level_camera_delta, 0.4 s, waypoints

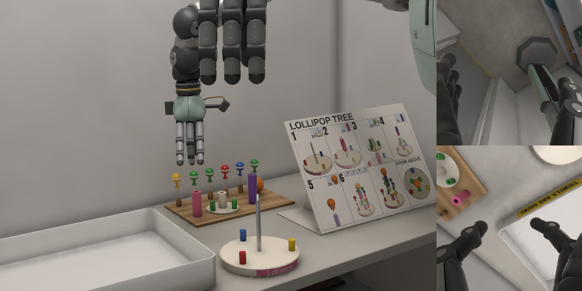R -78 345 1371, 0 100 0, 0 0 -100, 56, tips 0 -38 145, 23 101 131, 0 35 146, -23 101 131. L 22 56 625, 0 100 0, 15 0 99, 126, tips 0 76 145, 23 -74 147, 0 -74 147, -23 -74 147. Base. Camera 562, -1 23 97, 100 4 0

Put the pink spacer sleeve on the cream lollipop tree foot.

R503593629500495501501t500500500i500502498m500500500r500502498 L500499501500500500500 B500500500
